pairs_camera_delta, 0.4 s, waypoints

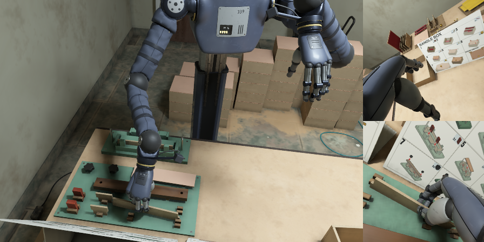R -119 281 986, -3 76 64, -26 62 -74, 0, tips 16 41 122, 23 56 124, 5 56 124, -10 40 60, -21 40 54. L 323 -99 812, -3 76 65, -14 -65 75, 96, tips 15 12 123, 21 -106 124, 4 -106 125, -13 -107 122, -28 -104 102. Base. Camera 902, 3 -76 -65

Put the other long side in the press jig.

R: position x=-1 y=-1 z=+0 thumb thumb_x=+2 thumb_y=+20 thumb_z=-9 index index_x=-2 index_y=-11 index_z=-4 middle middle_x=+0 middle_y=-11 middle_z=-5 ring ring_x=+0 ring_y=+1 ring_z=-3 little little_x=+0 little_y=+1 little_z=-3 | L: position x=+0 y=+0 z=+0 | base forward=+0 left=+0 turn_left=+0.0
